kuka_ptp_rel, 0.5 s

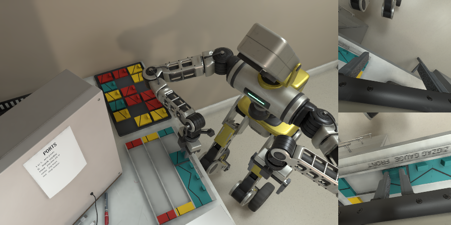R joints 78 37 -87 123 72 -94 103, 366 -112 36, 13 -5 -99, 32 95 0, 21. L joints 102 60 -76 130 -69 104 -106, 309 209 197, 0 0 -100, 0 100 0, 110. Torso joints 294. Base. Camera 872 309 1176, -42 -44 -80, -72 69 1

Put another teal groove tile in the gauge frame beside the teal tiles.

R: PTP_REL {A1 -1.27, A2 -0.67, A3 1.66, A4 -3.92, A5 4.86, A6 1.31, A7 -3.11}
R: GRIP(0.0)
